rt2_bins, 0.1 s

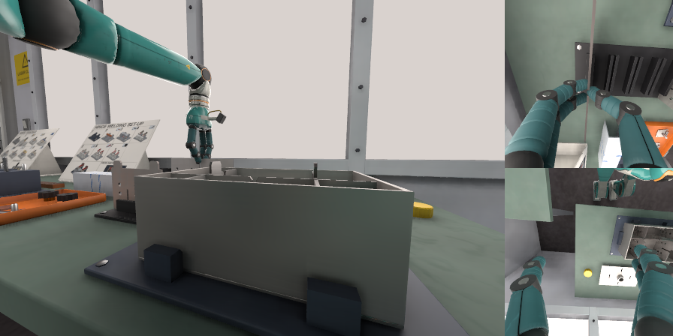R 318 -215 294, 0 0 -100, 0 100 0, 126, tips 0 -75 146, 12 74 147, -12 74 147. L 652 271 104, -1 1 -100, -99 12 1, 0, tips 0 6 145, 12 -7 146, -12 -8 146. Base. Head 11 4. Camera 185 18 116, 98 19 -8, 19 -98 0

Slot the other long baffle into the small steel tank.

0 128 128 128 128 128 128 0 128 128 128 128 128 128 128 128 128 127 127 146 128 128 128 255 128 128 128 128 128 128 128 128 128 128 128 128 128 128
